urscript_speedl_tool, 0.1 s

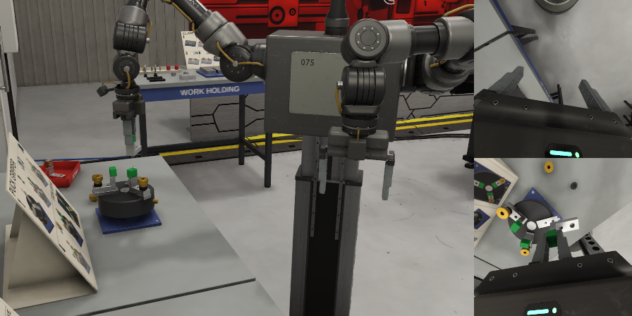R -301 439 1420, 0 100 0, 18 0 98, 16. L 234 395 952, 0 100 0, 97 0 -25, 110. Base. Camera 651, 0 33 94, 100 -1 0

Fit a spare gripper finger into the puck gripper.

speedl(in_tool([-0.017, -0.095, 0.041, 0.00, 0.00, 0.00]), a=5) # right
rq_move(255) # right
speedl(in_tool([0.000, 0.000, 0.000, 0.00, 0.00, 0.00]), a=5) # left
rq_move(0) # left
set_base([0.000, 0.000, 0.00])
